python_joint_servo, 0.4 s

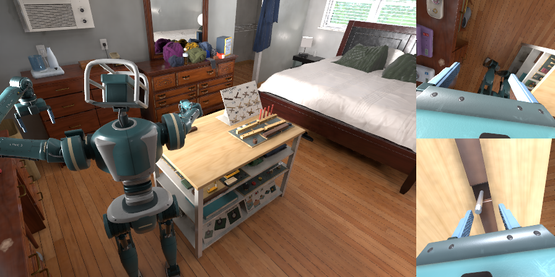R joints 82 41 -105 41 -79 73 -106, 582 -441 42, 0 0 -100, 96 27 0, 57. L joints 167 76 -131 112 -61 115 -121, 309 382 387, 0 0 -100, 39 -92 0, 110. Torso joints 378. Base. Camera -906 15 978, 76 -33 -55, -38 -92 3
right.servo_j([1.436, 0.708, -1.826, 0.708, -1.374, 1.274, -1.858])
right.gripper.move(0.057)
left.servo_j([2.907, 1.322, -2.288, 1.954, -1.071, 2.013, -2.108])
left.gripper.move(0.110)
torso.move(0.378)
base.move(0.000, 0.000, 0.000)

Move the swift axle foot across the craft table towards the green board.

right.servo_j([1.386, 0.669, -1.816, 0.635, -1.364, 1.242, -1.892])
